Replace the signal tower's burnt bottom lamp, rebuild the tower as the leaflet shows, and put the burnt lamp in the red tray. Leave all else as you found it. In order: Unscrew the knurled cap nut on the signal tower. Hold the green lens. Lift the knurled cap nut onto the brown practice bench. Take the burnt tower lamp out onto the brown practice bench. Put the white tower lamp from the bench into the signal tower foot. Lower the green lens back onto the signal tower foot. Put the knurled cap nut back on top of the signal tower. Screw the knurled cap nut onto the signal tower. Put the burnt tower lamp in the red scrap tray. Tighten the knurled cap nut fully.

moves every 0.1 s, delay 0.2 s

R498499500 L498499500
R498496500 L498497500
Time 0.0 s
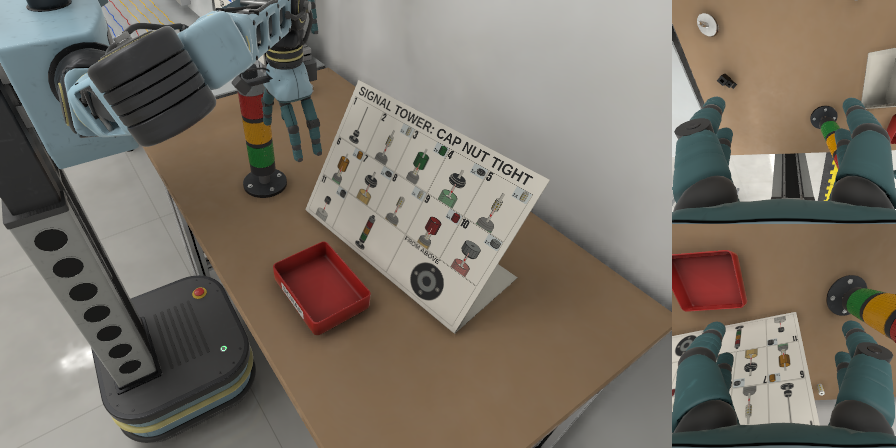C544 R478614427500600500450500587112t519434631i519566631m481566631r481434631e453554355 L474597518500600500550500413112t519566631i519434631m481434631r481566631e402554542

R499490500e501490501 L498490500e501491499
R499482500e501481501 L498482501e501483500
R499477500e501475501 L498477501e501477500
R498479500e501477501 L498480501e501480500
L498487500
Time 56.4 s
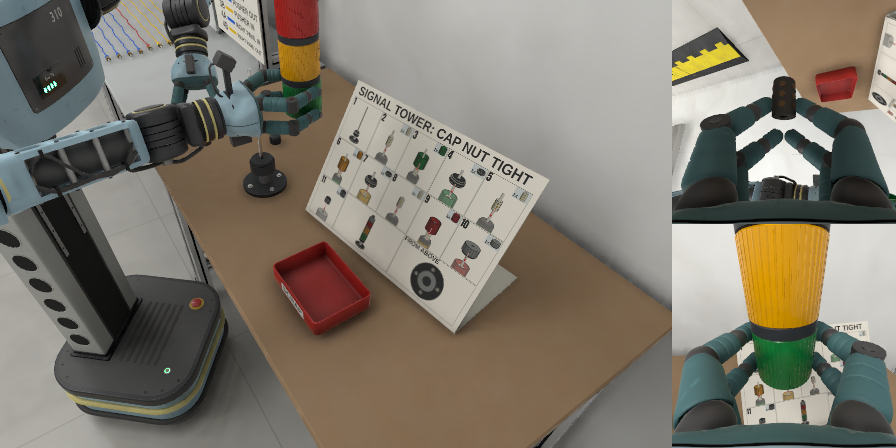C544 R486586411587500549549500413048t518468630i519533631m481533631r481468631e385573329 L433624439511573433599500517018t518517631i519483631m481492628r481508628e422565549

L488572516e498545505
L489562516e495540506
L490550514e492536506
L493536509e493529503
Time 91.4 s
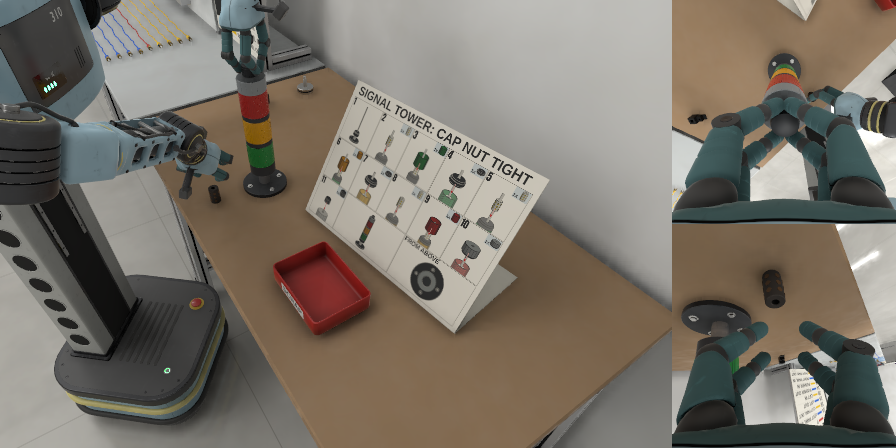C544 R429651450495578562401488507030t518477631i519523631m481523631r481477631e411572352 L456599463500600500447500415000t519507629i519493630m481493629r481509630e431559533

R498502501498483492500 L498499501500575500500e501506500
R498501501498488494500 L498499501499574500500
R498500501499493496500 L498499501500574500500
R498499501499496498500 L498499501500574500500
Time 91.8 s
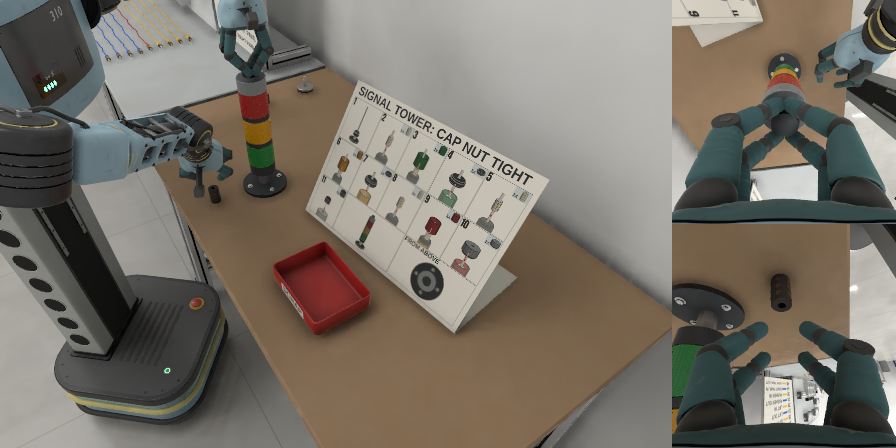C544 R429652450490581558401498485030t518477631i519523631m481523631r481477631e412575354 L456599463500600500402500483000t519507629i519493630m481493629r481509630e431561533

L498499501500574500500
L498499501500574500500
R499500501 L498499501500562500500e501503499
L498499501500540500500i500512494m500511495r500489495
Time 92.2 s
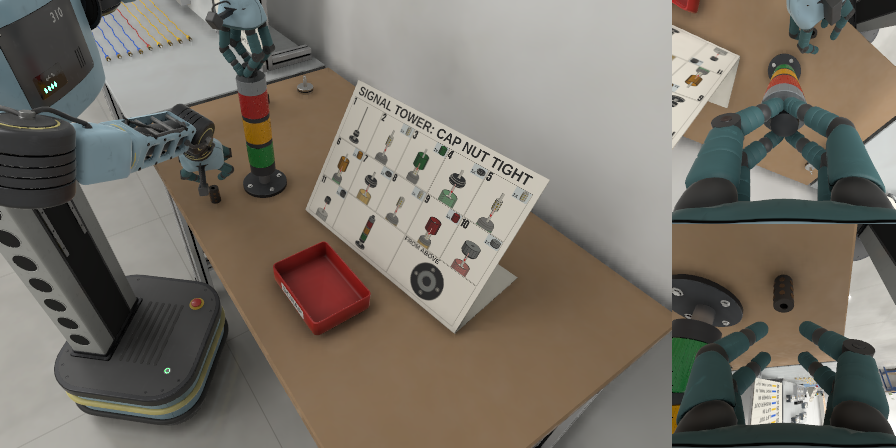C544 R429652450489582556402500480030t518477631i519523631m481523631r481477631e412575354 L456599463500600499420501560000t519507629i519493630m481492630r481508630e432564533

L499499501500519500500t499495498m500510495
hold
Li500511495r500490496
hold
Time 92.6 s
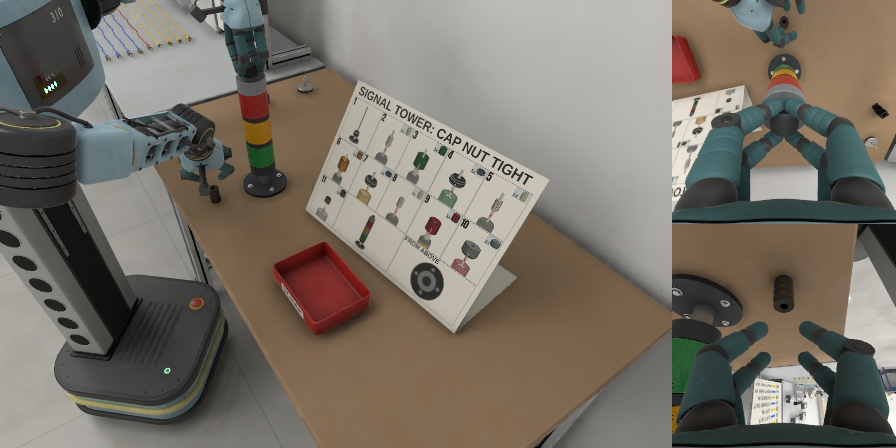C544 R429652451489582556402500480030t518477631i519523631m481523631r481477631e412575354 L456599463500600499455501589000t519507629i519492630m481492630r481508630e432564533

R499500500 L499499501500499500500t499495498m500510496
R499505500e501501501 L498499501500495500500t499499500i500506497m500505498r500495498
R499510501e502505503 L498499501500488500500t499505501i500498500m500497500r500503500
R499517501e503509506 L499499501500469500500t499509502i500491501m500492501r500508501
R499522501e503511505 L499499501500450500500t500509501i500491501m500492501r500509501
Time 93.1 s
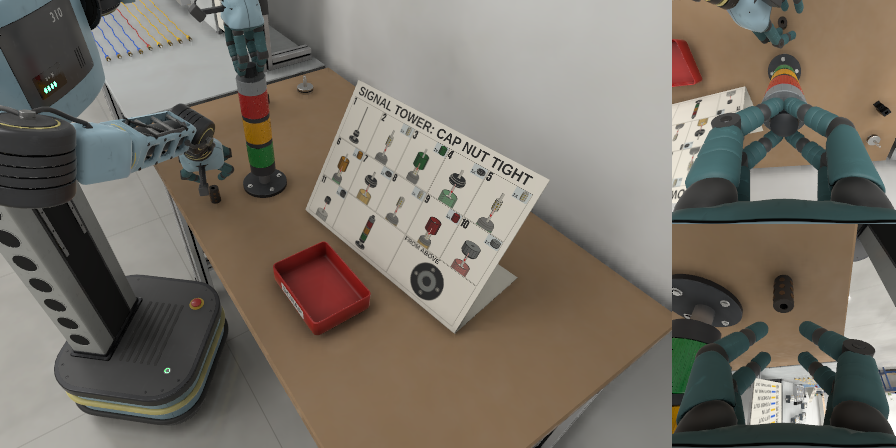C544 R429653451489582556402500480030t518477631i519523631m481523631r481477631e412575355 L456599463500600499453501588000t519508630i519492630m481491630r481509630e432564533

R499522501 L499499501500435500500t500509501i500491501m500492501r500509502
R499519501t500506500i500494500m500495500r500506500 L499500501500429500500t500504500i500493500r500505501
R499514500t500503500i500498500m500498500r500503500 L499500500500427500500t500501500i500498500m500498500r500501500
R499509500t500505499i500493499m500493499r500508498 L499500500500427500500t500499500m500501500
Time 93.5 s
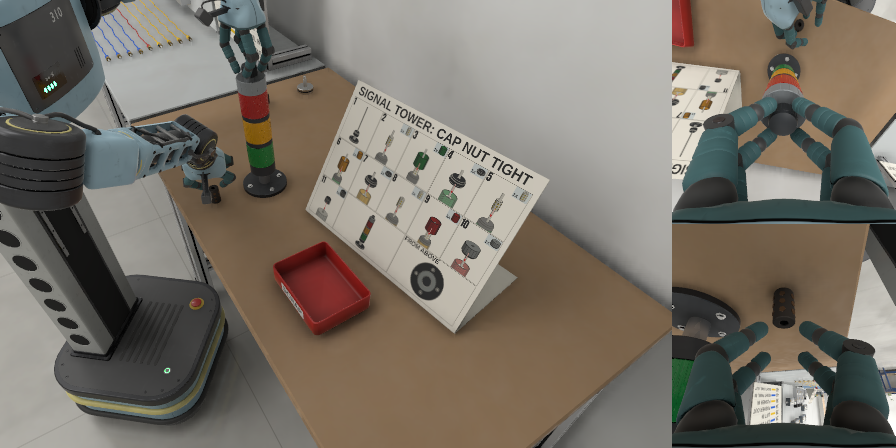C544 R429658451489582556402500480030t518477631i519523631m481523631r481477631e413578356 L456599463500600500420500561016t519517631i519484631m481484631r481516631e431563533

R499505499t500505500i500495500m500496500r500506500 L498499500500427500500i500502500r500499500
Rm500496500 L498499500500427500500e498491500
Rt500499500i500501500m500496500 L498499500500427500500i500501500
Rm500496500r500503500 L499499500500427500500
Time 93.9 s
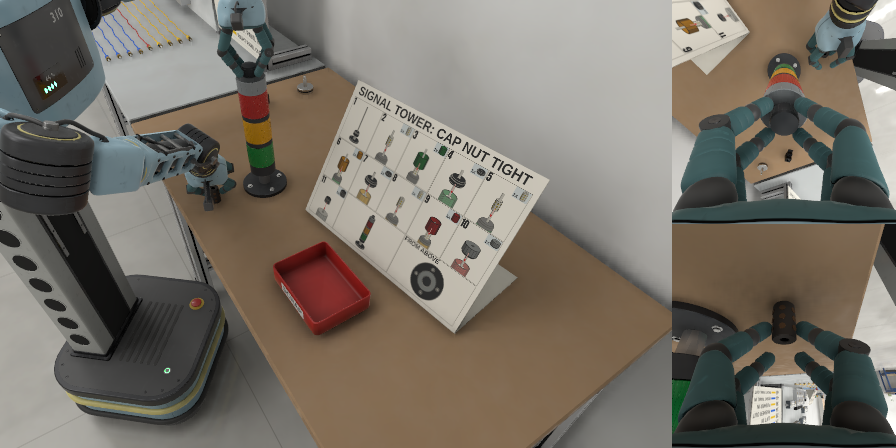C544 R429662451489582556402500480019t518482631i519518631m481518631r481484631e413580357 L456599463500600500404500474019t519517631i519482631m481483631r481517631e431561533

L499500500500427500500
Rt500503500i500497499m500499500 L499499500500427500500
Rt500506499i500491498m500495498r500507497 L499500500500427500500e498491498
Rt500507499i500490498m500495498r500507497 L499499500501427500500
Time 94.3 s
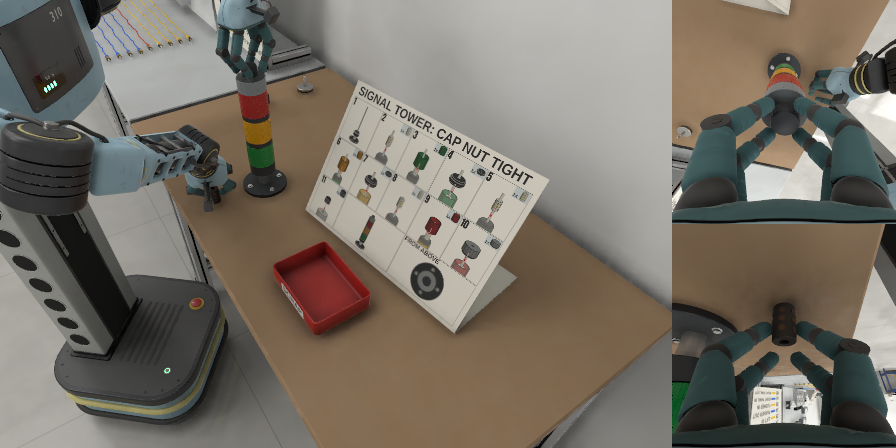C544 R429663451489582556402500480022t518481631i519519631m481514631r481487631e413580357 L456599463500600500453500412018t519517631i519483631m481483631r481517631e430559534

R498494500t500506498m500494498r500507497 L499499500501427500500
R499487500 L499499500501427500500
R499476500 L499499499500427500500
R499468501i500491497e497483494 L499499499500427500500e497490499
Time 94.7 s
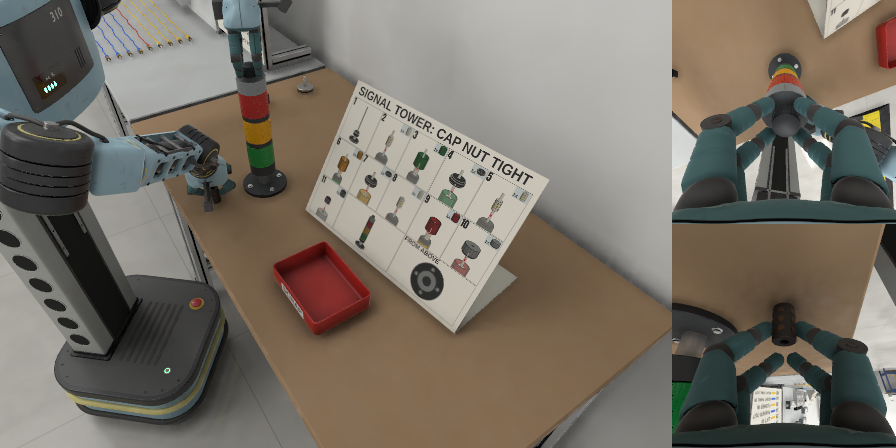C544 R429662451489582556402500480017t518483631i519517631m481510629r481493629e413580357 L456599463500600500522500403018t519517631i519483631m481483631r481517631e429556534

R499468501e497481494 L498499500500427500500
R498474501 L498500500501427500500
R498484500 L498500500501426500500
R499492500 L499500500501427500500
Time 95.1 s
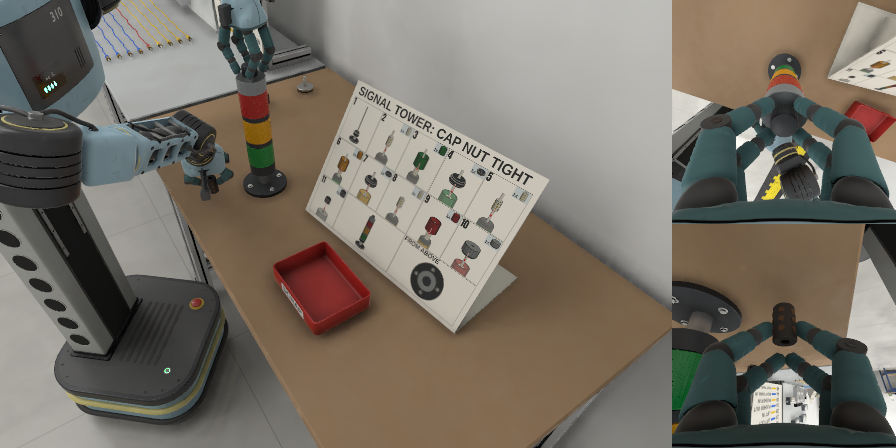C544 R429653451489582556402500480017t518484631i519517631m481509629r481494628e412574355 L456599463499600500591500459018t519517631i519483631m481483631r481517631e428552534

L499499500500427500500
L499499500500427500500
L499499500500427500500e494489498
L499499500500427500500t500495500i500505500m500505500r500495500
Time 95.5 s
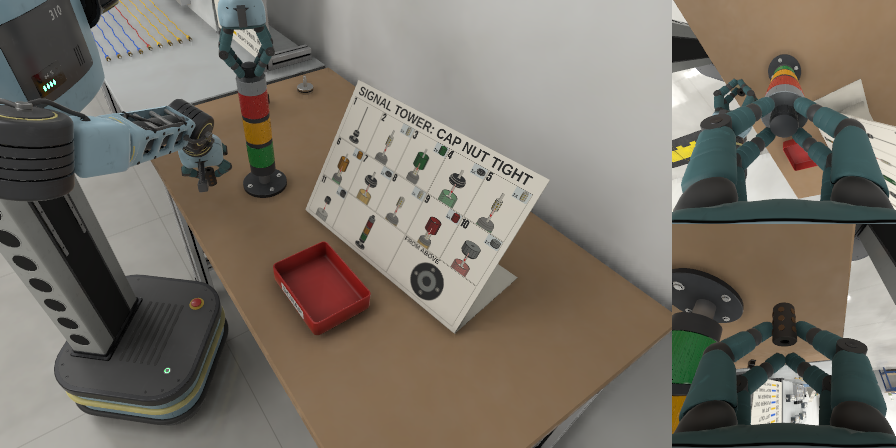C544 R429650451489582556402500480017t518484631i519517631m481509629r481494628e412573354 L456599463499600500596501529018t519517631i519483631m481483631r481517631e427550534

L499499500500427500500
L499499500500430500500t500495500i500505500m500505500r500495500
L499499500500449500500t500499499i500501499m500502499r500499499
L499500500500475500500t500496499i500506498m500507498r500494498
